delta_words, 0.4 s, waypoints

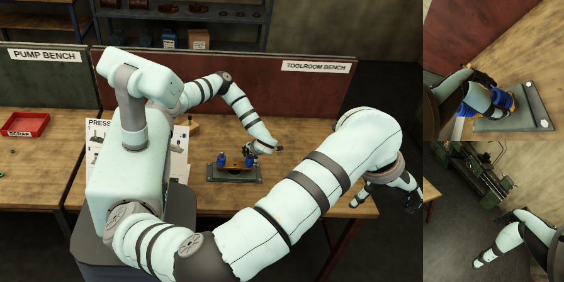R 333 468 361, 0 100 0, 100 0 0, 81, tips 13 -10 103, 18 89 104, 3 90 105. L 213 988 993, -1 100 0, 41 0 -91, 51, tips 14 -5 105, 19 -69 106, 4 -69 105. Base. Camera 1083, 3 67 74, 100 -4 0

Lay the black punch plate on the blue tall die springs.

R right 0 tipaway 0 L up 4 near 1 tipaway 0 open 6t499501500i499494500m500494500 B500500500
